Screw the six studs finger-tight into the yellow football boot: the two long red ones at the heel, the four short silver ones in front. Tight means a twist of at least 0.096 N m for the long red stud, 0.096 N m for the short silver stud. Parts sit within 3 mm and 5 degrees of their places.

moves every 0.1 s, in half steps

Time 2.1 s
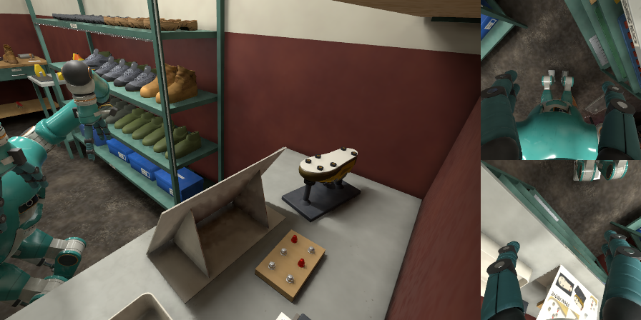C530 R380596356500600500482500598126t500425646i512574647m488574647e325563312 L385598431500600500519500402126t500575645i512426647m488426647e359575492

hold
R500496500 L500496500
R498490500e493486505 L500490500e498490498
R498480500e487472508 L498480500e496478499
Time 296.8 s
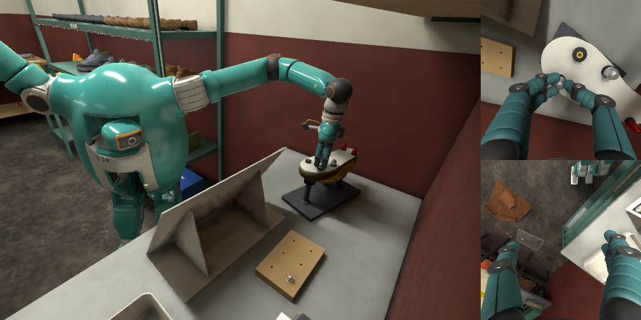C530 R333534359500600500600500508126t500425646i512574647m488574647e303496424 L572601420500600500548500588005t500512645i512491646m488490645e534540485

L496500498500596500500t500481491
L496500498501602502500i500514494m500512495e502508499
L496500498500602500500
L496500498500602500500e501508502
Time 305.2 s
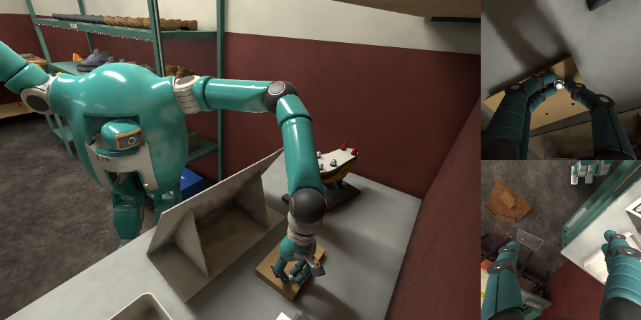C530 R333534359500600500600500508126t500425646i512574647m488574647e303496424 L538641344500600500406500466010t500514647i512486646m488486647e530547409

Lm500500499
Li500505500m500500499
Li500505500
Lt500497499i500501499m500502499
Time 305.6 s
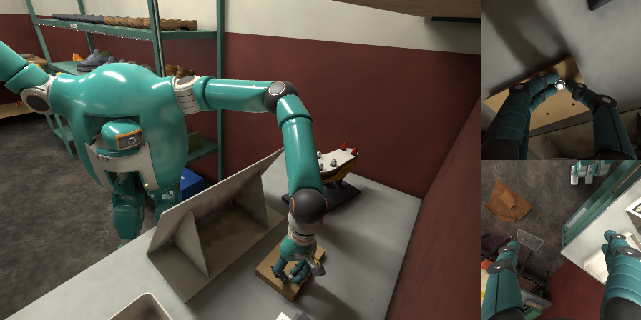C530 R333534359500600500600500508126t500425646i512574647m488574647e303496424 L539641344500600500406500466010t500516646i512490647m488487646e530547409

Lt500494498i500502499m500505499
hold
Lt500494498i500503499
Lt500494498
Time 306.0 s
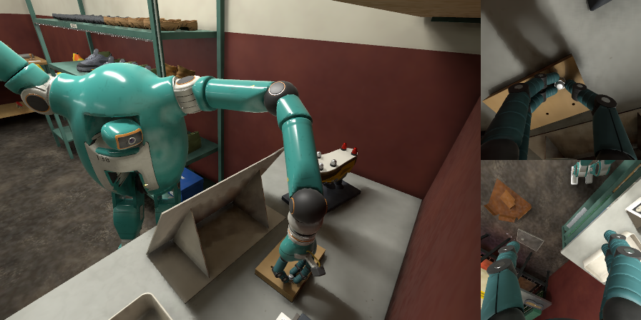C530 R333534359500600500600500508126t500425646i512574647m488574647e303496424 L539641344500600500406500466009t500514645i512490646m488488647e530547409

Li500504498m500505498
L500496500t500493498
L500490500m500506498
L500478500500498500500
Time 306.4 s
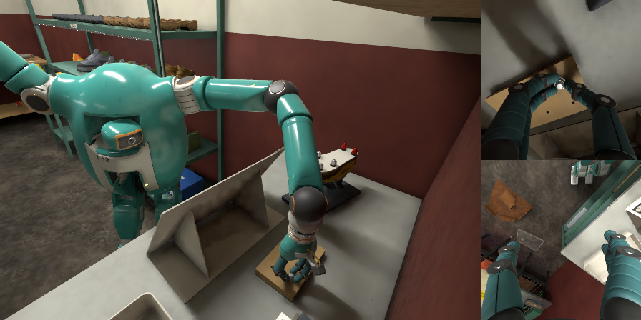C530 R333534359500600500600500508126t500425646i512574647m488574647e303496424 L539639344500600500406500465008t500514646i512490646m488488647e530546410

L501466502500492500500t500493497
L501452502500468500500i500504499
L501444504500440500500m500507497
L505432506500428500500i500505498
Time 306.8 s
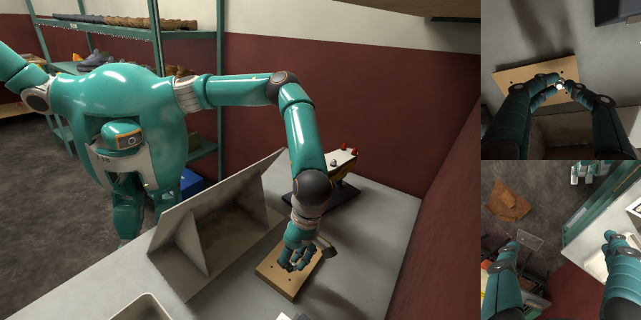C530 R333534359500600500600500508126t500425646i512574647m488574647e303496424 L539628345500600500422500438008t500513645i512490646m488488647e531541413

L510424510500426500500t500493497
L519422513500426500500t500492497i500506498m500508497
L524424516500426500500i500505498e502466524
L531426521500426500500
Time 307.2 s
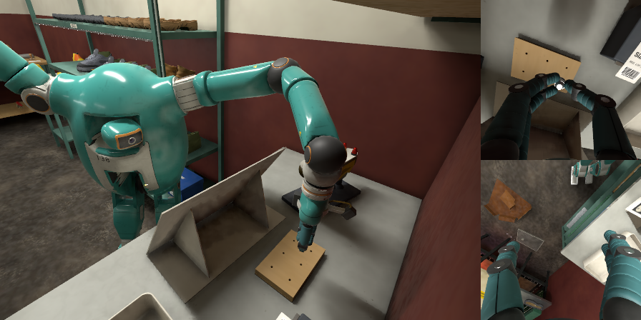C530 R333534359500600500600500508126t500425646i512574647m488574647e303496424 L544611348500600499468499405007t500514645i512490646m488488646e532534419

L533428524500426500500
L536436530501426502500
L537440532501426502500
L538448539502426499500
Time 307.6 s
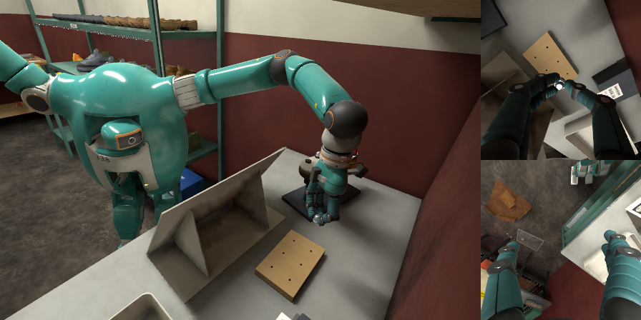C530 R333534359500600500600500508126t500425646i512574647m488574647e303496424 L552596355500600499524499403007t500514645i512490646m488488646e534530427

L540452548502426499500
L543458555500426500500
L546464558500428500500
L544470562500428500500
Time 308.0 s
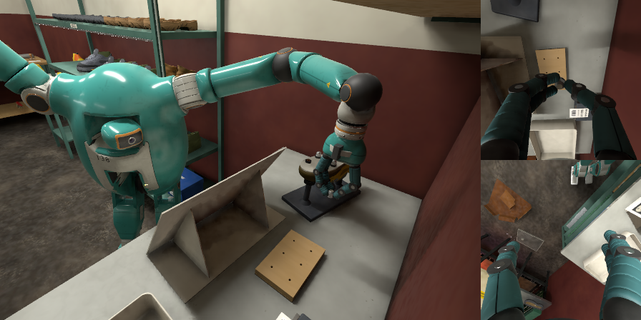C530 R333534359500600500600500508126t500425646i512574647m488574647e303496424 L561587368500600499573499431007t500514645i512490646m488488646e537530437

L539478566500426500500
L535490570501426502500
L530498574503426500500
L526500575502426499500
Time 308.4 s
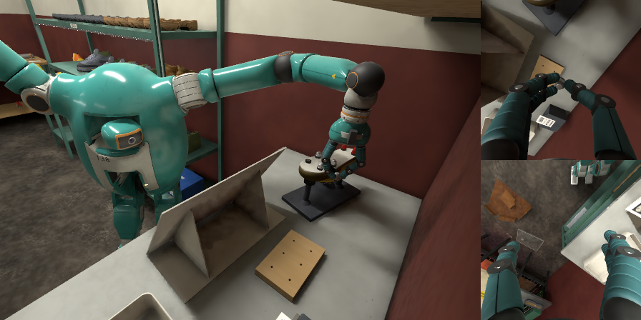C530 R333534359500600500600500508126t500425646i512574647m488574647e303496424 L569585384500600500598500482007t500514645i512490646m488488646e539533450

L520500574500426500500
L513500575500426500500e504538564
L507502577501426502500
L500500578501426502500
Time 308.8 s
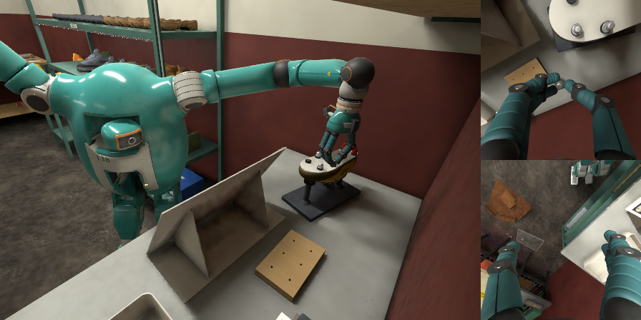C530 R333534359500600500600500508126t500425646i512574647m488574647e303496424 L571585401500600500593500538007t500514645i512490646m488488646e540541465

L498498582503426500500
L492500582500426500500e482510572
L490502579500426500500e473486574
L488502573501426502500e468470565
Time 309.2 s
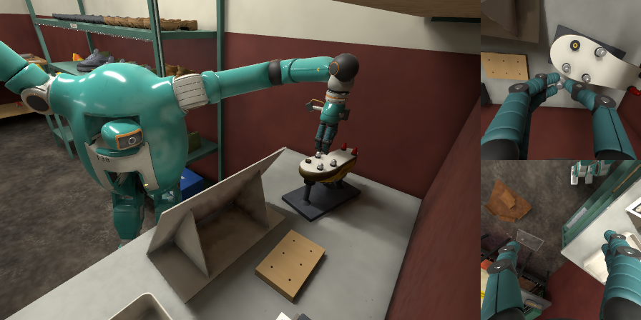C530 R333534359500600500600500508126t500425646i512574647m488574647e303496424 L570585417500600500563500577007t500514645i512491646m488488646e536543481

L487502563501426502500e469470557
L488506549500426500500
L489510537500430500500
L493514526501446502500e481480521
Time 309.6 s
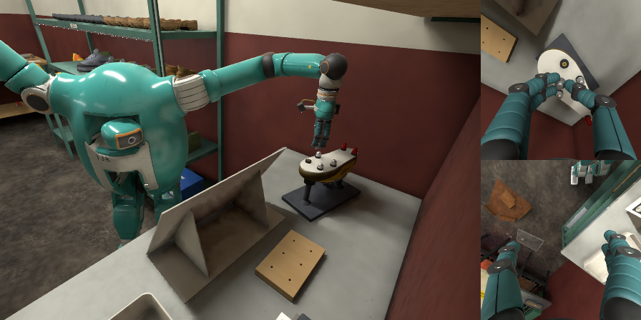C530 R333534359500600500600500508126t500425646i512574647m488574647e303495425 L567587429500600500508500600007t500514645i512491646m488488646e530539492

L497510515501462502500
L498506507500478500500
L497502503
hold
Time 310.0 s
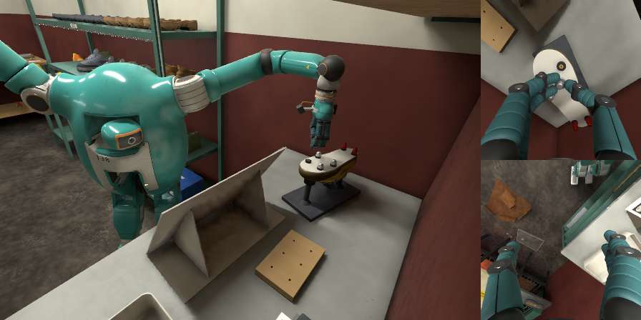C530 R333534359500600500600500508126t500425646i512574647m488574647e303496424 L567588430500600500494500600007t500513645i512491646m488488646e528537494

hold
hold
L494510499
L490522500i500504499m500509497
L486534501
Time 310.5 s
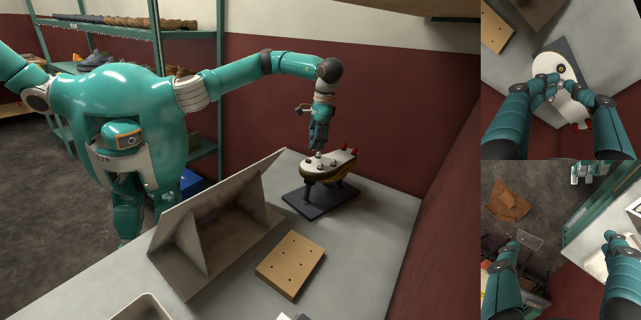C530 R333534359500600500600500508126t500425646i512574647m488574647e303496424 L566591430500600500494500600007t500514645i512491646m488488646e528537495

L484540503
L491532502
L498520501
L500510500
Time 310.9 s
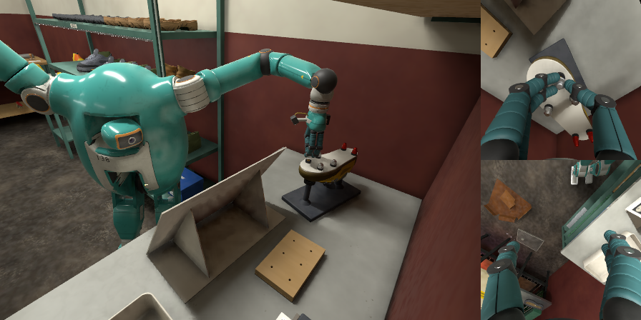C530 R333534359500600500600500508126t500425646i512574647m488574647e303496424 L564598431500600500494500600007t500514645i512490646m488488647e527537496

L500504500
hold
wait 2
L501502502
L501506502
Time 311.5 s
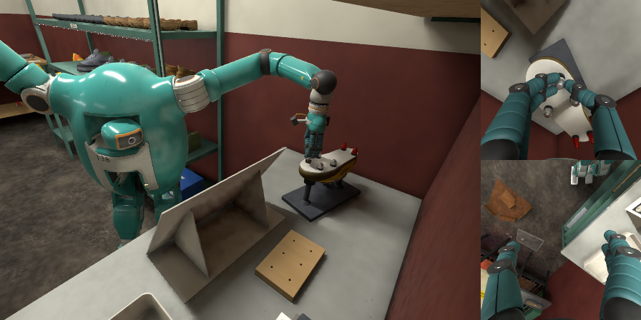C530 R333534359500600500600500508126t500425646i512574647m488574647e303496424 L564598431500600500494500600007t500514645i512490646m488488647e527537496

L501508502e501508502
L500510500
L499510498
L499510498
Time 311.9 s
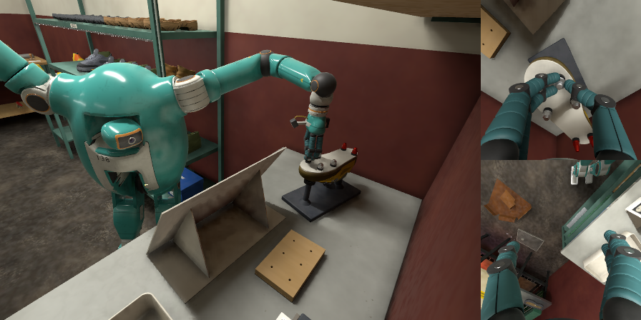C530 R333534359500600500600500508126t500425646i512574647m488574647e303496424 L564600431500600500494500600007t500513645i512491646m488488647e527538496

L501496502
hold
hold
hold
Lt500493497m500510495
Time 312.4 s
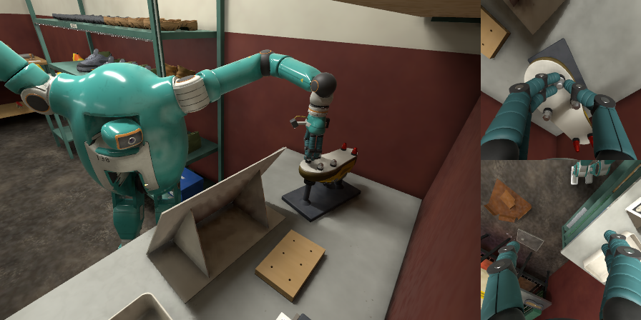C530 R333534359500600500600500508126t500425646i512574647m488574647e303496424 L564600431500600500494500600007t500513645i512491646m488487647e527538496

hold
L500498500500508500500
L500500500500522500500
L501504502500550500500
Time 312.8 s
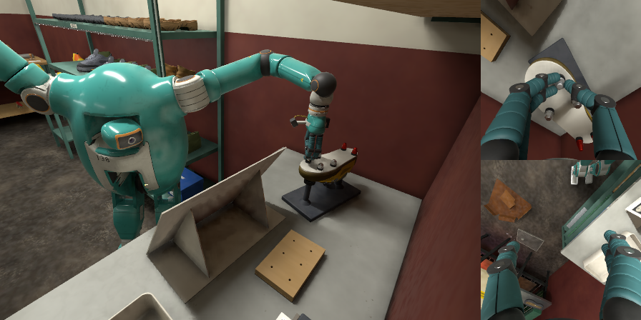C530 R333534359500600500600500508126t500425646i512574647m488574647e303496424 L564600431500600500502500600007t500513645i512491646m488488646e527538496

L501504502500582500500e503512500
L500502500500602500500
L500502500500610500500e503514500
L499502498501610502500
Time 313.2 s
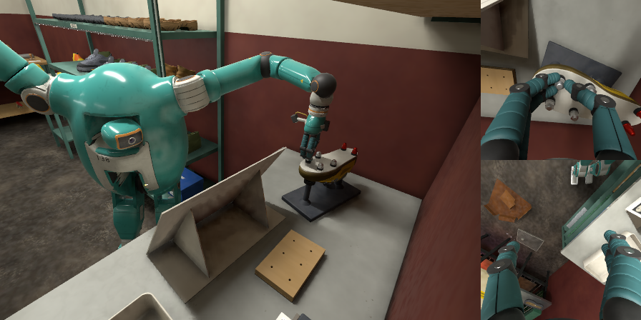C530 R333534359500600500600500508126t500425646i512574647m488574647e303496424 L564600431500600500567500574007t500513645i512491646m488488646e527540496

L499500498501608502500e504512499
L499500498500608500500
L499500498500610500500i500501499m500508497e501510502
L499500498500610500500
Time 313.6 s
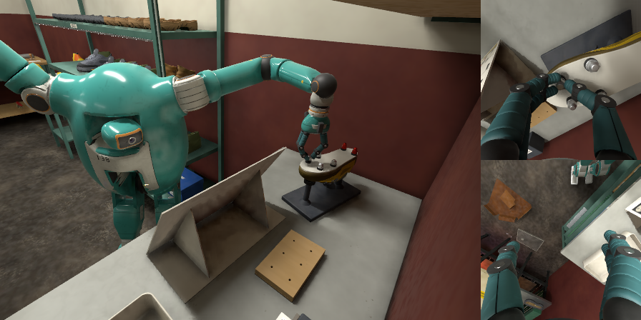C530 R333534359500600500600500508126t500425646i512574647m488574647e303496424 L564600431500600501599500511007t500514645i512492646m488489646e528542496

L497502500501610502500e501512502
L497502500501608502500
L496500501501610502500e500510503
L496500501500610500500
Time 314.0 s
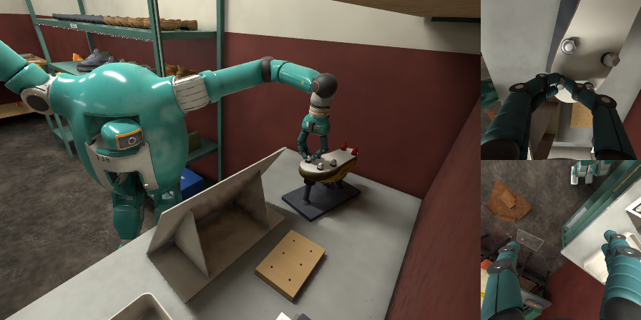C530 R333534359500600500600500508126t500425646i512574647m488574647e303496424 L564600431501600501567500425007t500515645i512492645m488489646e528544496

L496502501500608503500e500510503
L496502501501610502500e498496501
L494502502501610502500
L494500502501610502500
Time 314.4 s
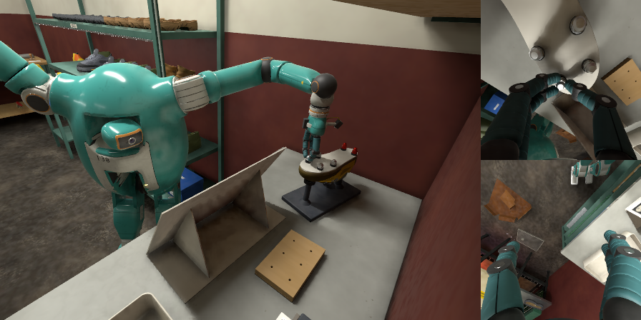C530 R333534359500600500600500508126t500425646i512574647m488574647e303496424 L564601430501600500490500401007t500515645i512492646m488489646e528544496

L495502504501610502500e500504503
L497502505500608500500
L497502505501610502500e500510503
L497502505501610502500
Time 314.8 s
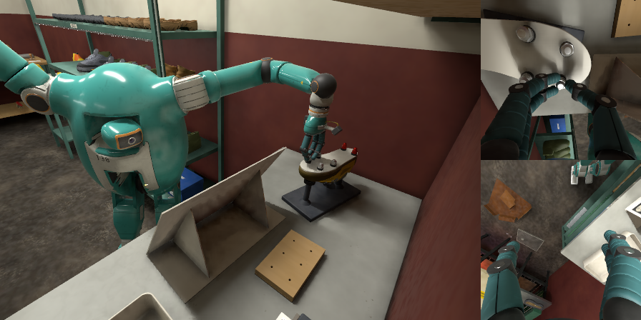C530 R333534359500600500600500508126t500425646i512574647m488574647e303496424 L564601430501600500419500442007t500514645i512491646m488489646e528545496

L499502506501608502500e497490503
L499502506500610500500
L499502506500610500500
L499500506503608500500e500508503
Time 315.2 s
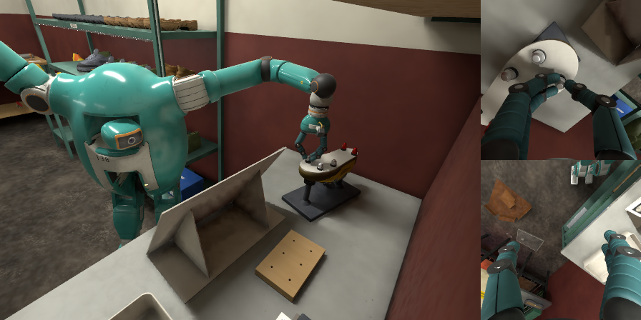C530 R333534359500600500600500508126t500425646i512574647m488574647e303496424 L564601430500600499401500511007t500514645i512491646m488489646e528543496

L501500504503608500500
L502496506500584500500
L502486506500540500500
L503482503
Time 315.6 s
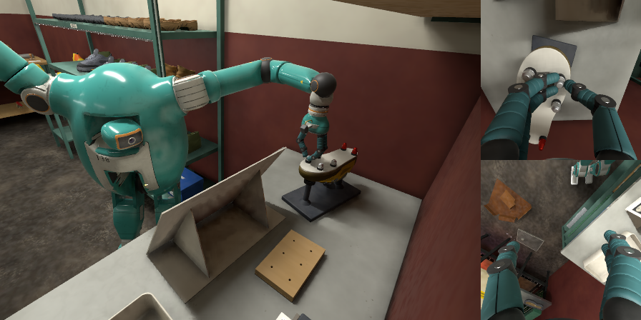C530 R333534359500600500600500508126t500425646i512574647m488574647e303496424 L564599431500600500431500572005t500512645i512490646m488490645e528544497

Lt500495498i500504499m500505498
Lt500499500m500499501
L500500500t500501501
L500500500
Lm500499501
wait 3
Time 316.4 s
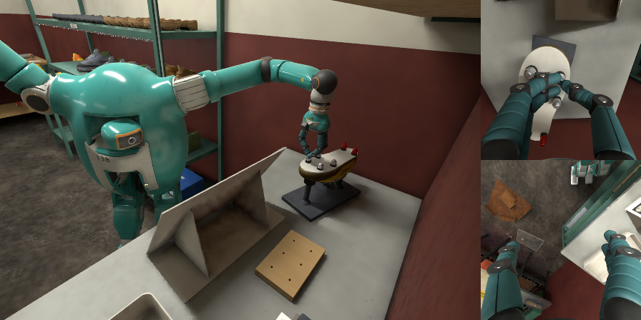C530 R333534359500600500600500508126t500425646i512574647m488574647e303496424 L564598431500600500431500572000t500508644i512493645m488493645e528544496

L500500500500496500500
L500500500500488500500t500502500i500499500m500498500
L500498500500468500500t500508501i500493501m500493501
L500498500500444500500t500513501i500487501m500488501
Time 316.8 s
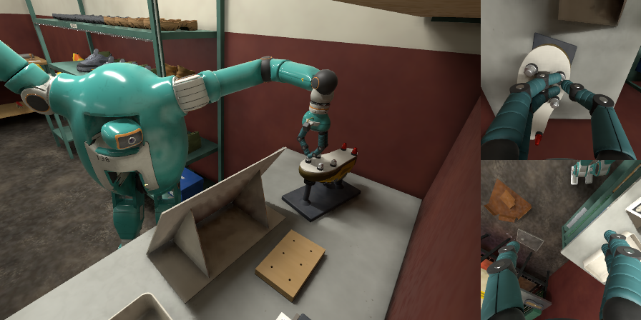C530 R333534359500600500600500508126t500425646i512574647m488574647e303496424 L564598431500600500422500563002t500510644i512492646m488491645e528543496

L500500500500418500500t500512501i500487501m500488501e500496500
L500500500500398500500t500508501
L500502500500386500500e497492500
L500502500500384500500
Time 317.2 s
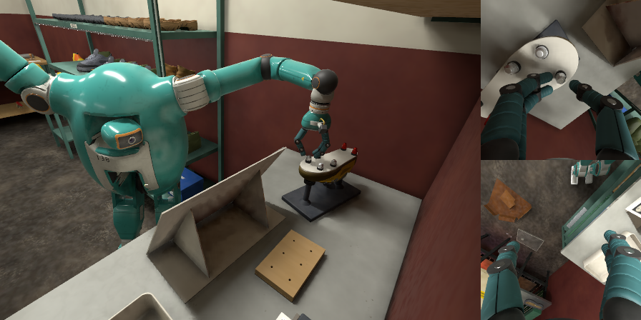C530 R333534359500600500600500508126t500425646i512574647m488574647e303496424 L564598431500600500400500494025t500522645i512479647m488480646e528541496

L499500498499386498500e497492500
L500498500500386500500
L500500500500386500500e499490498
L500500500500384500500
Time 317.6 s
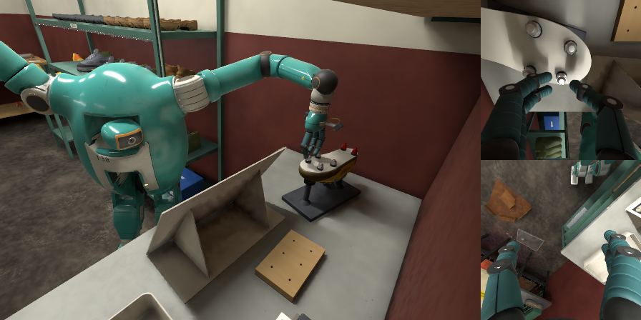C530 R333534359500600500600500508126t500425646i512574647m488574647e303496424 L564598431500600500441500420026t500522645i512479647m488479646e527539496

L500500500500386500500e499490498
L501500502502386499500
L502500499502386499500e499490498
L500502500500386500500
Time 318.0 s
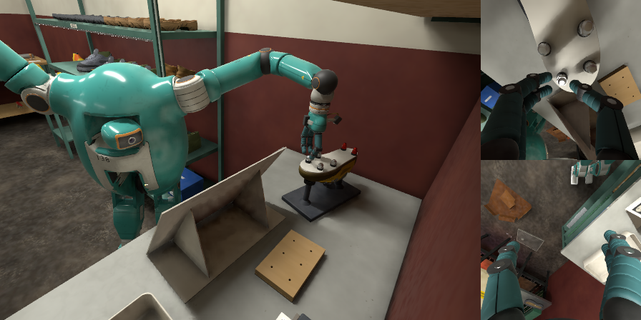C530 R333534359500600500600500508126t500425646i512574647m488574647e303496424 L564598431500600501523501403026t500522645i512479647m488479646e527536495

L500502500499386498500e496488501
L500500503500386500500
L500498503500386500500e496488498
L500500500500386500500
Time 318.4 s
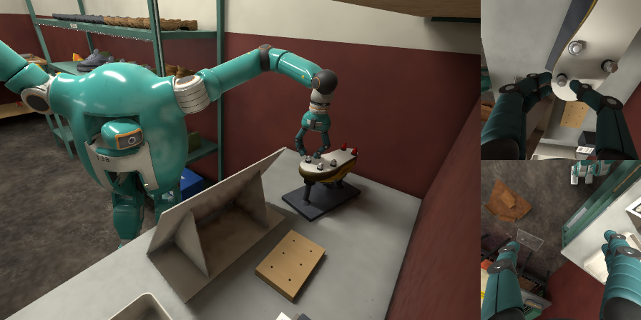C530 R333534359500600500600500508126t500425646i512574647m488574647e303496424 L564598431500600501584500446026t500522645i512479647m488479646e526533495

L502500499500386500500e497486497
L502500499500386500500
L499502498500384500500e496486495
L499506498500384500500
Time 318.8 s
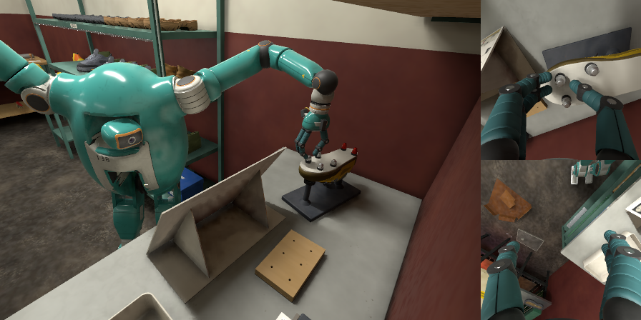C530 R333534359500600500600500508126t500425646i512574647m488574647e303495424 L564598431500600500591500541026t500522645i512479647m488479646e525530494

L499508498500386500500e496486495
L499506498500392500500e499488496
L499508498500420500500
L502508499500450500500
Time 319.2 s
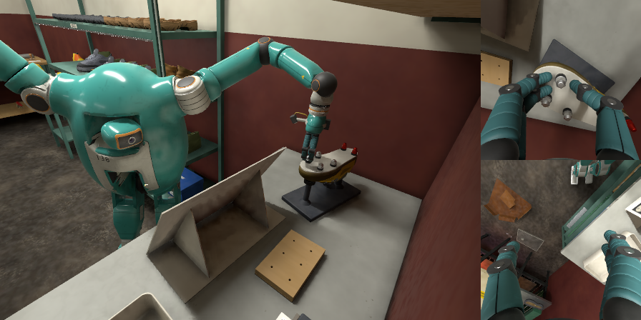C530 R333534359500600500600500508126t500425646i512574647m488574647e303495425 L564600430500600500538500593026t500522645i512479647m488479646e525527493

L502504499500476500500
hold
hold
L498500501
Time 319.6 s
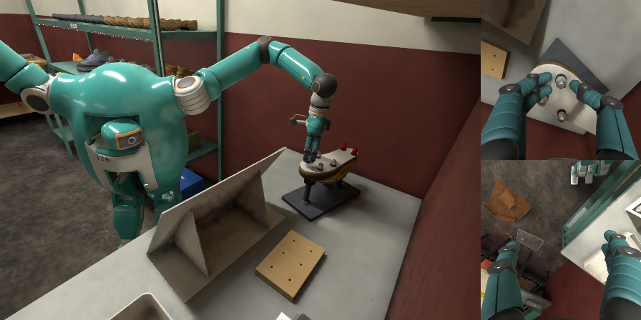C530 R333534359500600500600500508126t500425646i512574647m488574647e303495424 L564600430500600500528500596026t500522645i512479647m488479646e525526492

Lt500496500i500504500m500504500
L500502500t500489500i500511500m500511500
L500504503t500494498i500504499m500504499
L500504503t500498500i500502500m500502500
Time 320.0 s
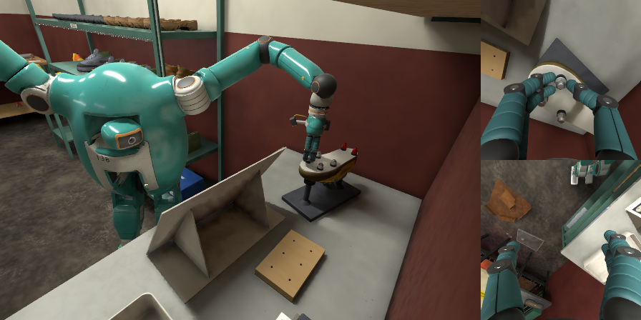C530 R333534359500600500600500508126t500425646i512574647m488574647e303495425 L564601430500600500528500596015t500517646i512484647m488484647e525526492

L500502500500504500500t500498500i500501500m500501500
L499500498500520500500t500490497i500509498m500508498
L499500498500540500500t500481492i500515494m500515495e503510503
L499500498500570500500t500478489i500517493m500517493
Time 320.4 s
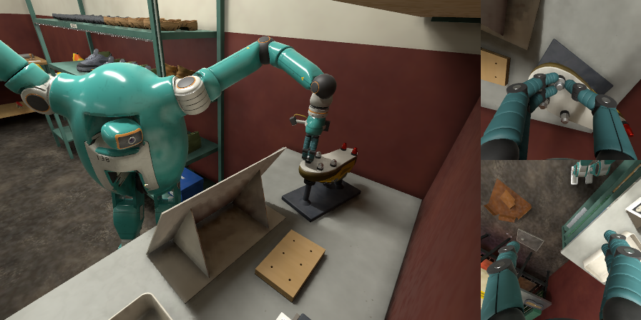C530 R333534359500600500600500508126t500425646i512574647m488574647e303495424 L564601431500600500543500591007t500513645i512491645m488488646e525527493

L500498497500596500500i500511495e504516505
L499498496500608500500t500479489m500517493
L497498497500610500500i500506498e505518506
L497498497500610500500
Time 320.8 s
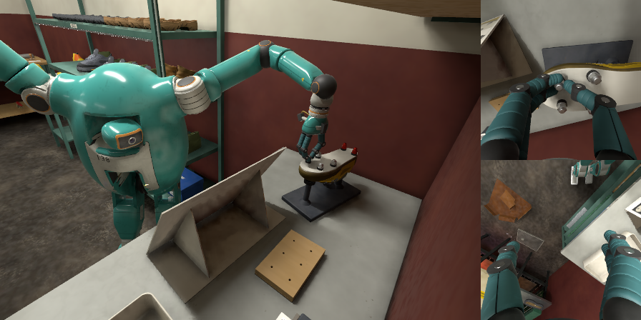C530 R333534359500600500600500508126t500425646i512574647m488574647e303496424 L564601431500600501594499535004t500513644i512495643m488489646e526530494

L496498498500612500500m500517492e504516505
L495498497500612500500
L493498498501612502500e503516503
L493498501501610502500i500504498
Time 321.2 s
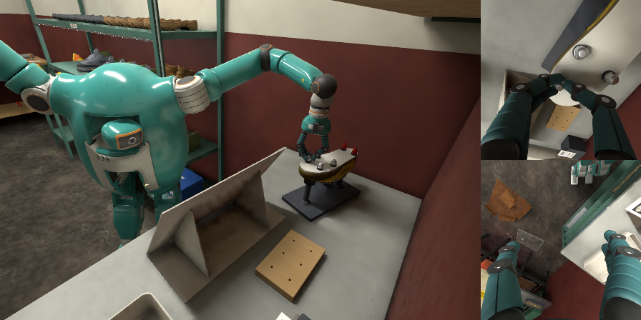C530 R334534359500600500600500508126t500425646i512574647m488574647e303496424 L565601431501600500593499463004t500513644i512495644m488489646e527534494

L493498501500610503500e502514506
L493498501498610501500
L491498502500610500500e502514506
L493498504501610502500e501516504
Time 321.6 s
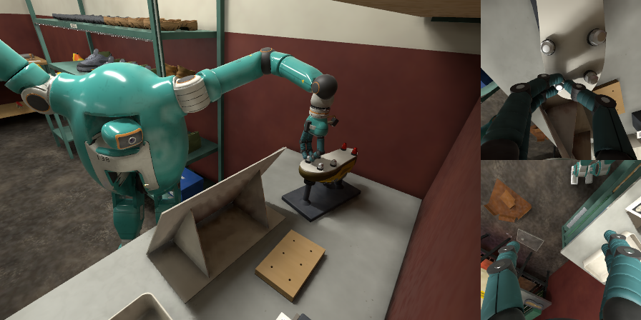C530 R333534359500600500600500508126t500425646i512574647m488574647e303495425 L565601430501600500526500403004t500513644i512495644m488489646e527536495

L493498504501610502500e501514504
L494498505501610502500e499512506
L495498507501610502500e499512506
L496500508501610502500e499510506
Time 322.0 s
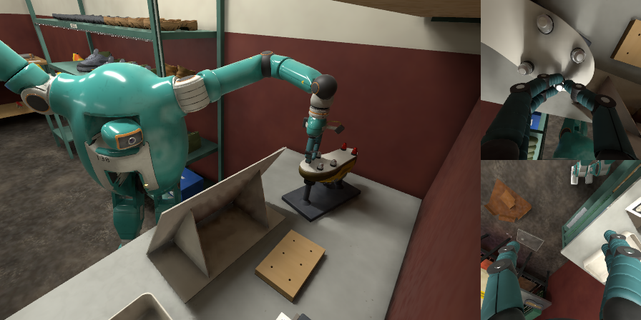C530 R333534359500600500600500508126t500425646i512574647m488574647e303496424 L564601430501600500446500416004t500512644i512495644m488489646e528539495

L496500508501610502500e499510506
L498498510501610502500e499510506
L499498508501610502500e500512503
L499498508503610500500
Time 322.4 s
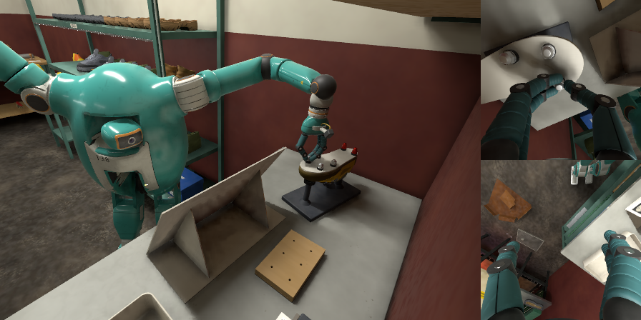C530 R333534359500600500600500508126t500425646i512574647m488574647e303496424 L564601430500600500403500475004t500512644i512495644m488489646e528541496

L502498509502608499500i500504499e500510503
L504498507500608500500e501512504
L504498507501602502500e501508502
L504500505502564499500e500504500
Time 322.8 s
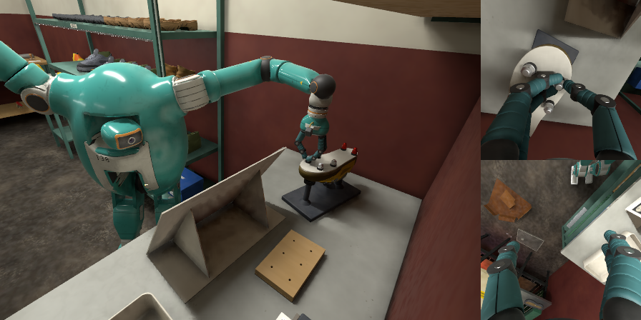C530 R333534359500600500600500508126t500425646i512574647m488574647e303495425 L563601430500600500421500561004t500512644i512494644m488488646e528543497

L504500505502522499500
Lt500481490i500503499
hold
L501500502500500500500
hold
